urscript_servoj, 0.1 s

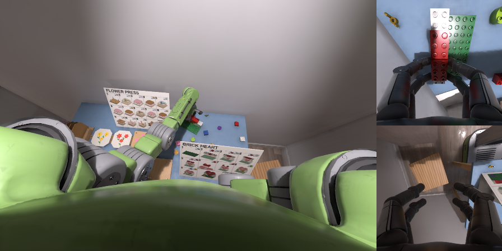R joints 87 -23 79 55 123 144 -50, 102 -589 1031, -1 0 -100, 6 100 0, 57, tips 18 -36 147, 18 37 146, -18 36 146, -18 -37 146. L joints -19 15 31 37 30 -99 22, 542 40 844, 0 0 -100, -89 45 0, 25, tips 19 20 146, 18 -21 146, -18 -20 146, -18 21 146. Torso joints 841. Base. Camera 92 4 1665, 41 5 -91, 11 -99 0
servoj([1.5143, -0.4083, 1.3870, 0.9538, 2.1444, 2.5075, -0.8718]) # right
rq_move(140) # right
set_thumb([0.018, -0.036, 0.147]) # right
set_index([0.018, 0.037, 0.146]) # right
set_middle([-0.018, 0.036, 0.146]) # right
set_ring([-0.018, -0.037, 0.146]) # right
servoj([-0.3269, 0.2543, 0.5360, 0.6494, 0.5291, -1.7218, 0.3897]) # left
rq_move(204) # left
set_thumb([0.019, 0.020, 0.146]) # left
set_index([0.018, -0.021, 0.146]) # left
set_middle([-0.018, -0.020, 0.146]) # left
set_ring([-0.018, 0.021, 0.146]) # left
set_torso([0.841])
set_base([0.000, 0.000, 0.0000])

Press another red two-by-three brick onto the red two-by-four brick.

rq_move(139) # right
set_middle([-0.018, 0.037, 0.146]) # right
set_ring([-0.018, -0.038, 0.146]) # right
servoj([-0.3272, 0.2544, 0.5345, 0.6491, 0.5281, -1.7194, 0.3887]) # left
rq_move(235) # left
set_thumb([0.019, -0.004, 0.135]) # left
set_index([0.018, 0.013, 0.128]) # left
set_middle([-0.018, 0.013, 0.129]) # left
set_ring([-0.018, -0.012, 0.130]) # left
set_base([0.000, 0.000, -0.0002])
